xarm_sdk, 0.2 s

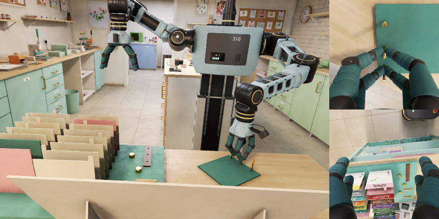R 364 -450 300, 0 0 -100, 0 100 0, 112, tips 19 -66 131, 19 66 131, -19 66 131, -19 -66 131. L 522 18 39, 0 1 -100, 60 -80 -1, 0, tips 18 8 131, 19 -8 131, -19 -4 129, -19 4 130. Base. Camera 1240 -190 441, -94 -8 -33, -10 99 4
right.set_servo_cartesian([363.9, -449.6, 299.6, 179.9, -0.1, -180.0])
right.set_gripper_position(850)
right.move_thumb(18.6, -65.8, 131.2)
right.move_index(18.6, 65.7, 131.2)
right.move_middle(-18.6, 65.7, 131.2)
right.move_ring(-18.6, -65.7, 131.2)
left.set_servo_cartesian([522.5, 17.5, 38.7, -179.6, -0.1, 37.1])
left.set_gripper_position(0)
left.move_thumb(18.1, 8.3, 130.9)
left.move_index(18.6, -7.8, 131.0)
left.move_middle(-18.6, -4.1, 129.5)
left.move_ring(-18.6, 4.4, 129.8)
base.move(0.0, 0.0, 0.0)

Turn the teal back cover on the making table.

right.set_servo_cartesian([363.8, -449.6, 299.6, 179.9, -0.1, -180.0])
left.set_servo_cartesian([524.8, 21.4, 39.0, -179.9, -0.4, 32.6])
left.move_thumb(18.4, 1.1, 127.8)
left.move_index(18.6, 4.8, 125.0)
left.move_middle(-18.6, 3.6, 125.6)
left.move_ring(-18.6, -4.0, 125.7)
